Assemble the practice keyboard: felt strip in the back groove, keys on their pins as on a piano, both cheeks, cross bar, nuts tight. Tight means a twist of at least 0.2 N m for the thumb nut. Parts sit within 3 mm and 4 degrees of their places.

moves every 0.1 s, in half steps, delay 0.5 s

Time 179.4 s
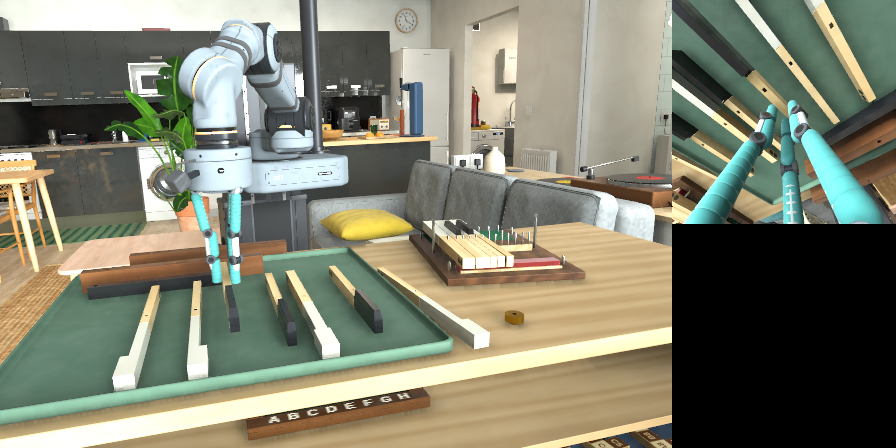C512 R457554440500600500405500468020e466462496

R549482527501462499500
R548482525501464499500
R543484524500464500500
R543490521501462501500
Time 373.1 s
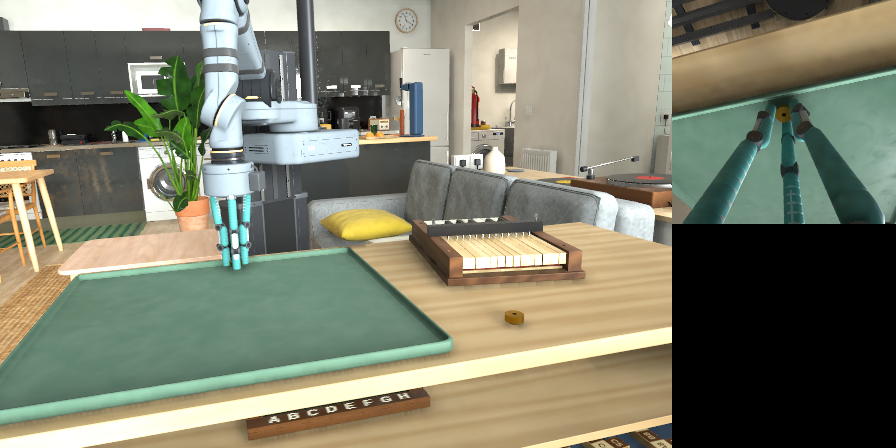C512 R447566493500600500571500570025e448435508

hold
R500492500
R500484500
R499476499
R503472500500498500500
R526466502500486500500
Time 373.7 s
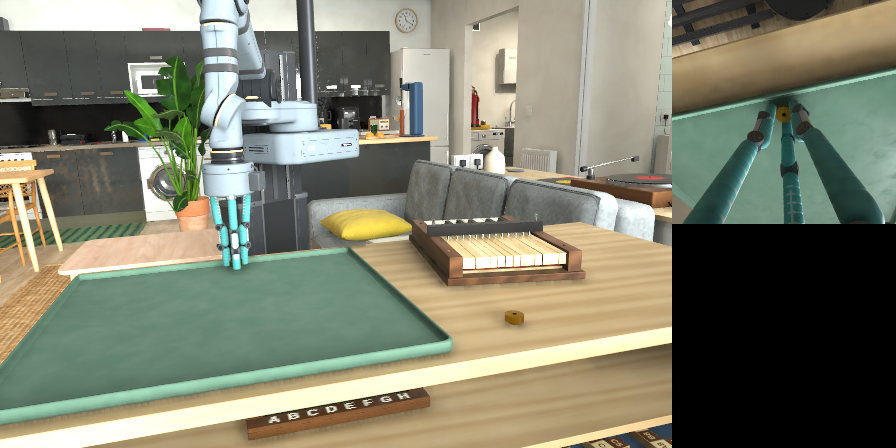C512 R447566493500600500571500570024e448435508

R553460505500472500500
R568456506500464500500
R572456504500462500500
R571466506503462500500
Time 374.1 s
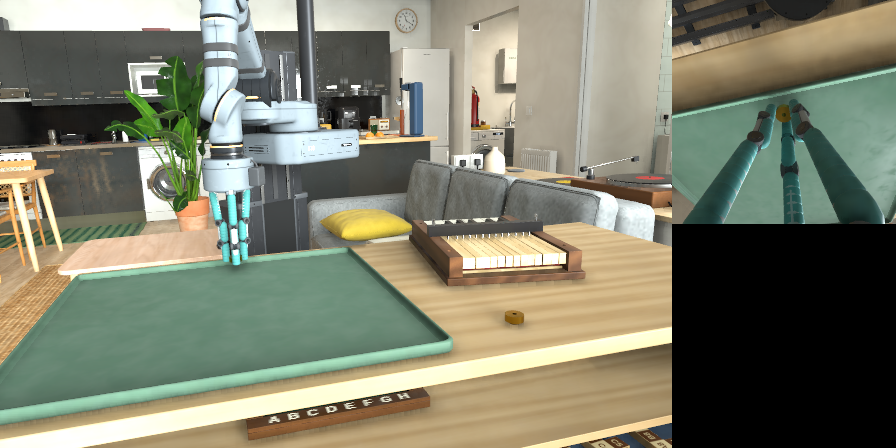C512 R447563493500600500571500570024e448432510

R571480509503464500500
R575486507501462499500
R575486507500462500500
R572486504500464500500
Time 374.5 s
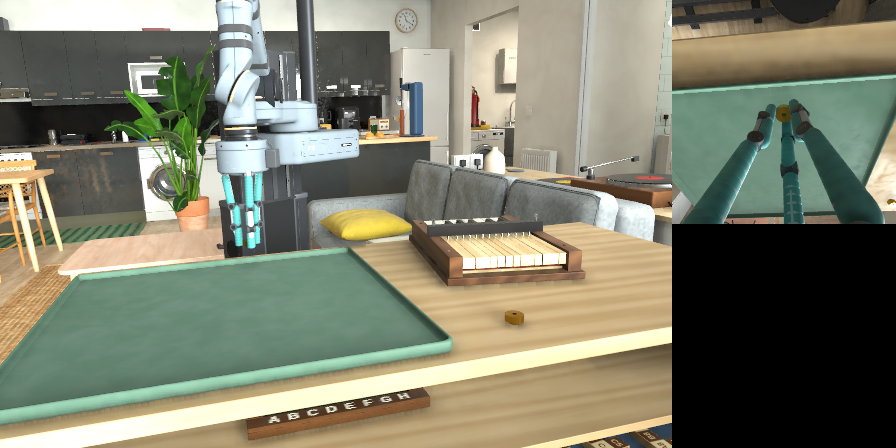C512 R459553494500600499554501584024e459423518

R574486503500464497500
R575486502500462497500
R574486503500462500500
R575486504500462500500
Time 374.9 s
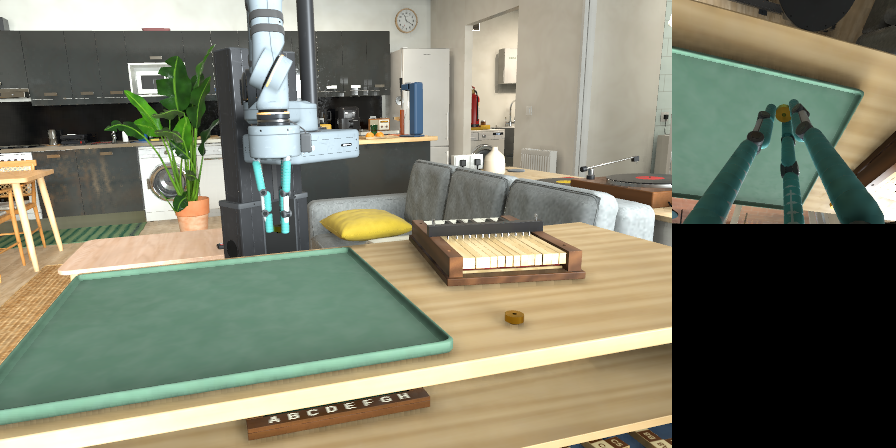C512 R475548495499600500528500596024e470421521

R575486504500464500500
R575488504500464500500
R574490506501464499500
R575490507501462499500
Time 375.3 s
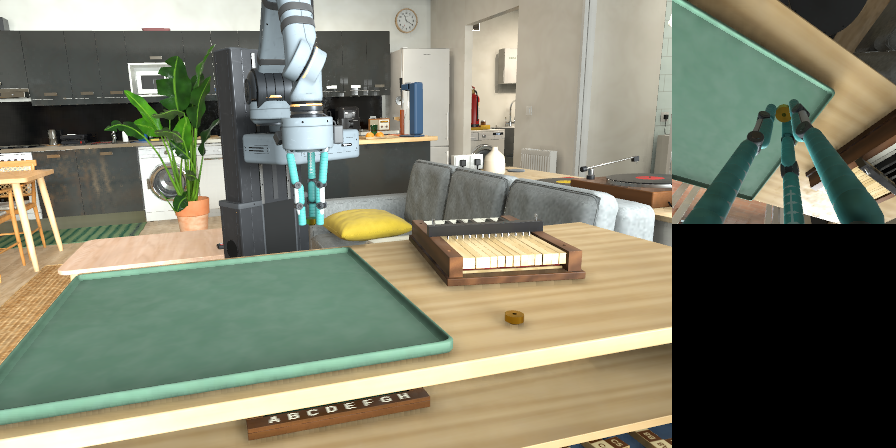C512 R491545496500600500500500600024e480420524

R574490509499462499500
R577492511499462499500
R581494513500464500500
R588498511500464500500
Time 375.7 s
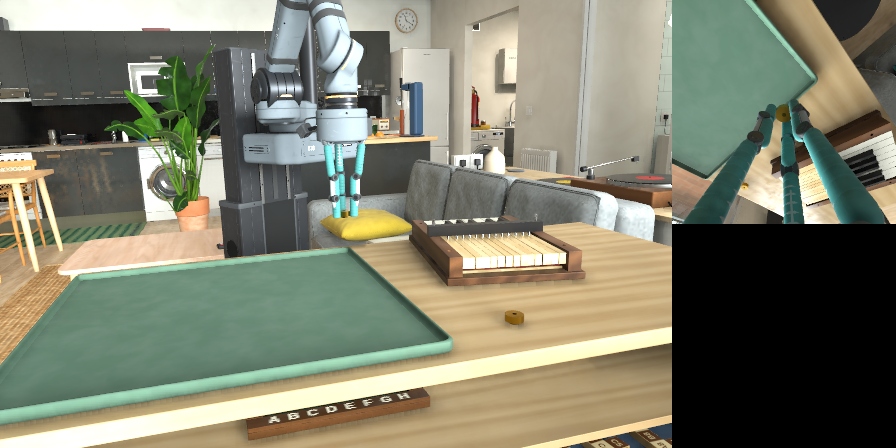C512 R507542497499600500472500596024e490420526

R589498510500464500500
R591496508500462497500
R594494508500462497500
R592496507499464499500
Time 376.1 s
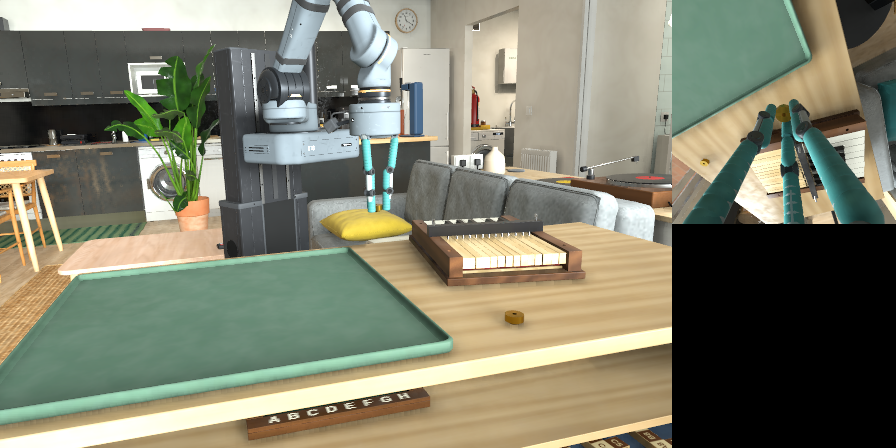C512 R522540498500600500449500586024e498421528

R594500505499464499500
R594502505499462499500
R591500505499462499500
R594498505499464499500
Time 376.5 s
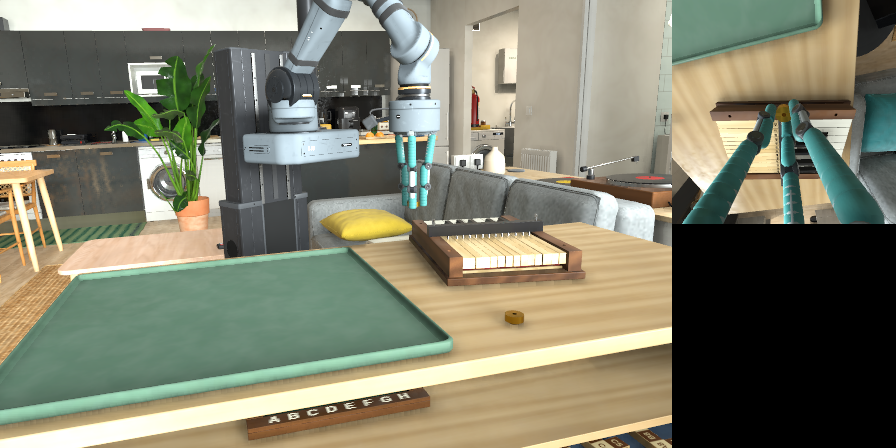C512 R544539500500600500424500565024e514426529

R592498504499464499500
R591496502499462499500
R588494502500464497500
R582496506500470497500
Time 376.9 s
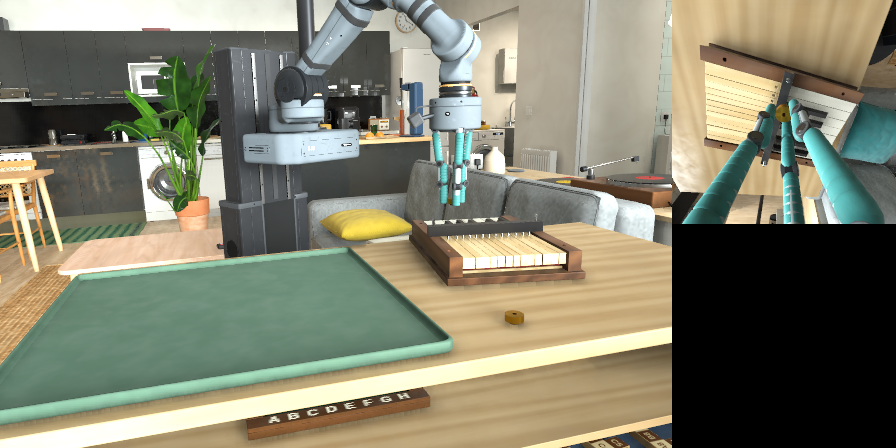C512 R565539501499600500409499541024e527433530

R572498504499474499500
R558500502499482499500
R545500501499488499500
R530502500
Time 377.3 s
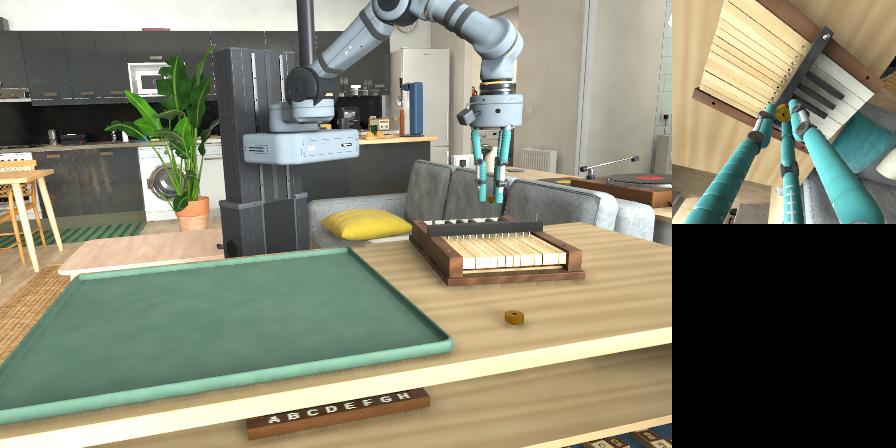C512 R582538502499600500402499517024e538439531

R518502501499496499500
R508500500
hold
R500500500
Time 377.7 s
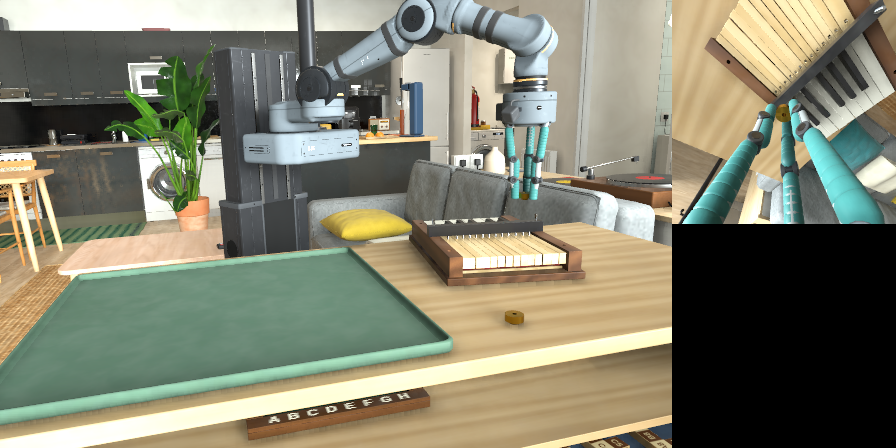C512 R599538503500600500400500497024e551451533

hold
hold
R501502499
R501504499501500501500
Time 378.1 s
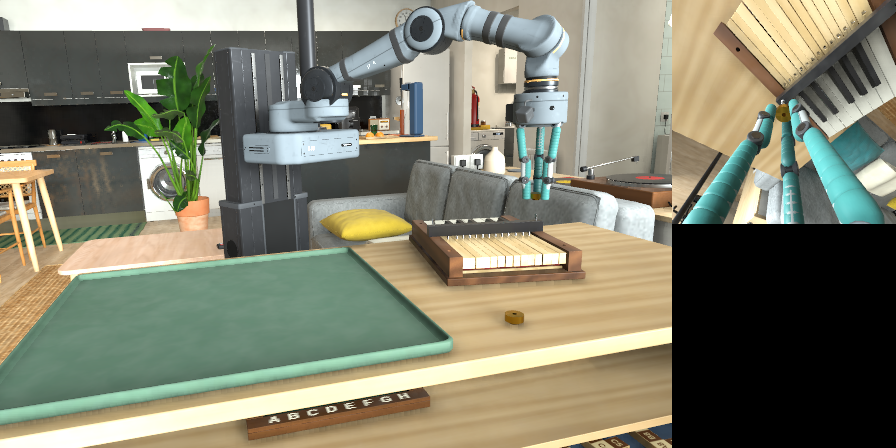C512 R603538503500600500400500494024e553453533

R501508499
R503512500
R501512499
R500512500
R499512501
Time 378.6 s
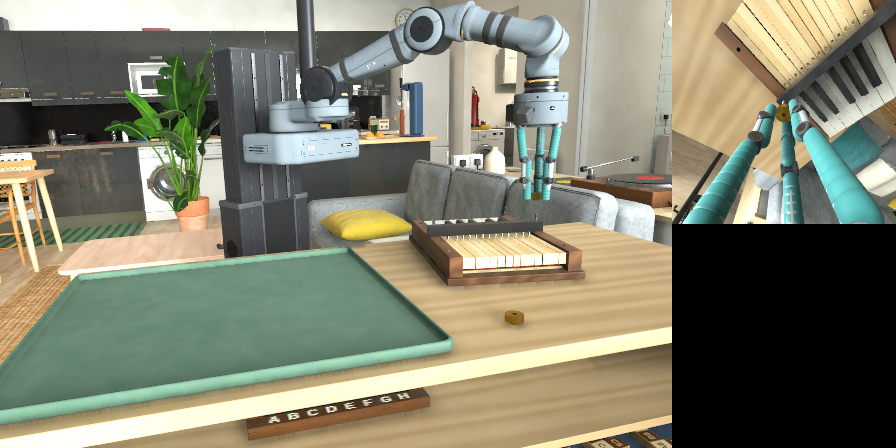C512 R603538503500600500400500494024e553454533

R499512501
R500510500
R500508500
R500506500
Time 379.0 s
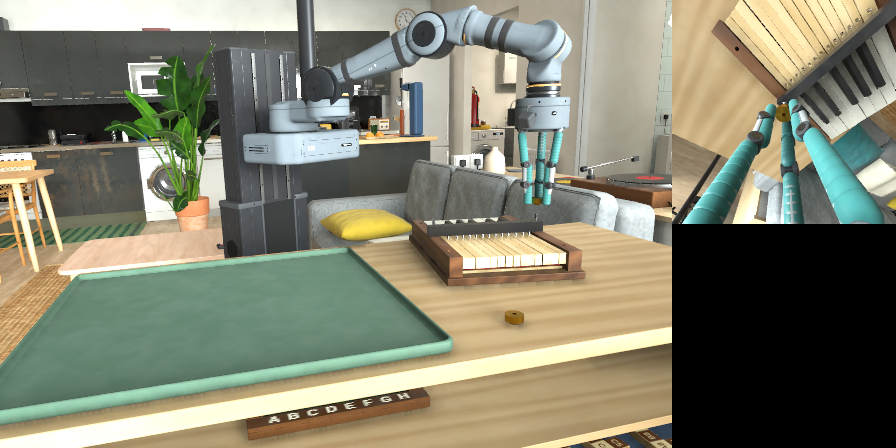C512 R603541502500600500400500494024e554456533

R500506500
R500506500
hold
hold
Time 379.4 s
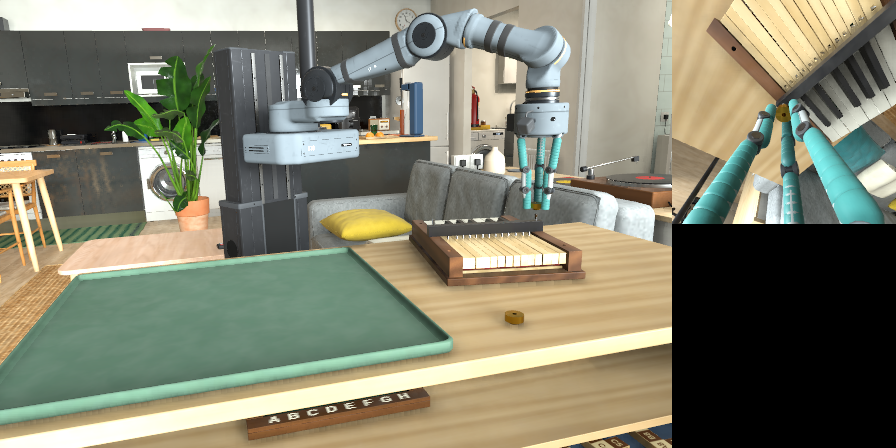C512 R603544503500600500400500494024e554457533

hold
hold
R500502500
hold
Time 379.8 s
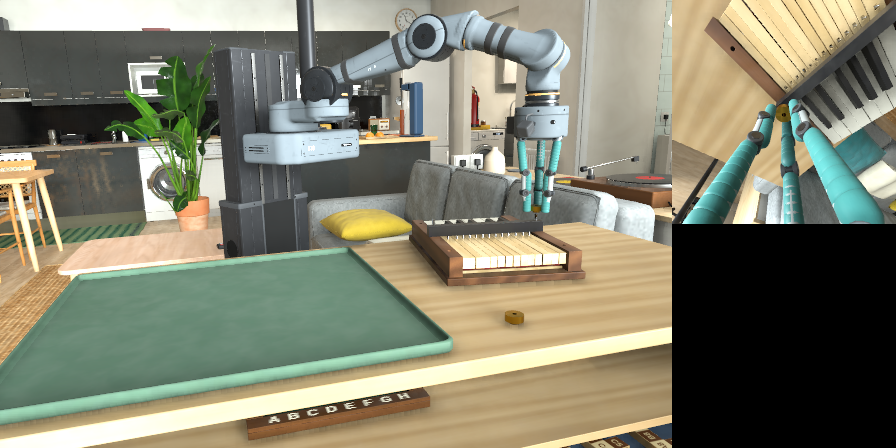C512 R603545503500600500400500494024e554457533

R500502500
R500504500
hold
R500504500
hold
R500502500
hold
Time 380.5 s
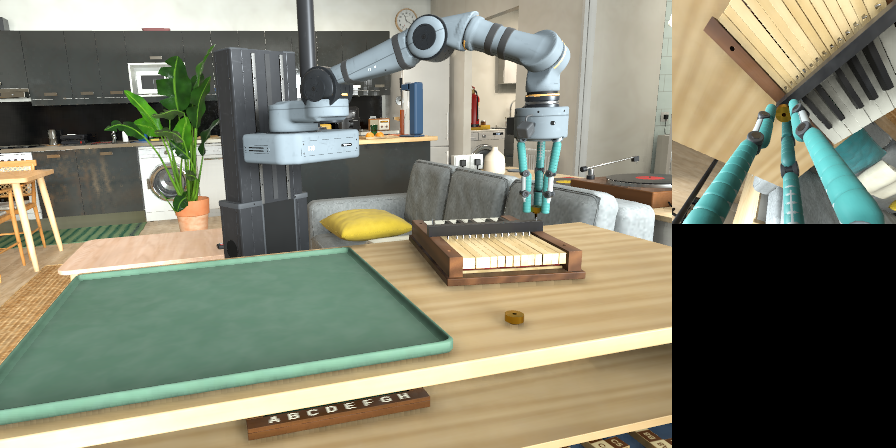C512 R603545502500600500400500494024e554458533

hold
hold
R500500500
R500502500
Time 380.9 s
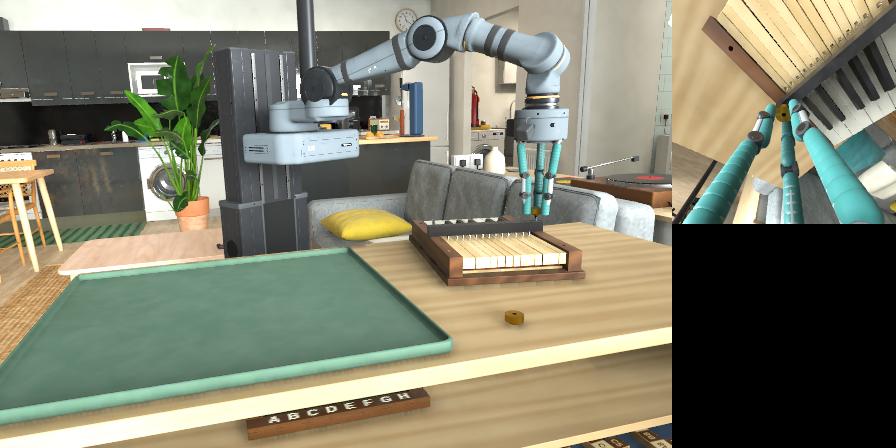C512 R603546503500600500400500494024e554458532

hold
R500502500
hold
R501502499
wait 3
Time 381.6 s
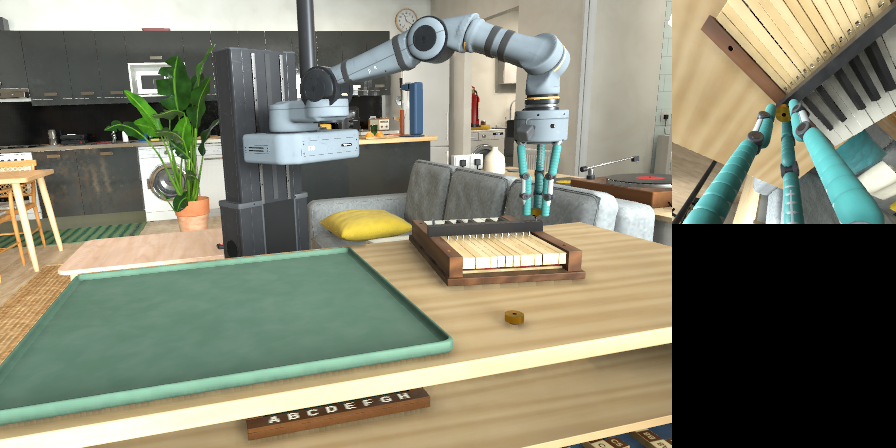C512 R603547502500600500400500494024e554458532

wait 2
R500500500
R500502500
hold
R501504499
hold
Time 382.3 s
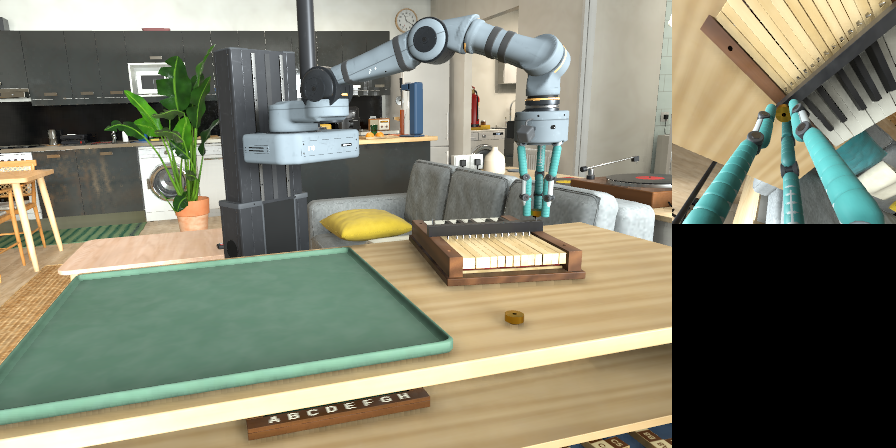C512 R603547502500600500400500494024e555459532

hold
R503500500
hold
hold
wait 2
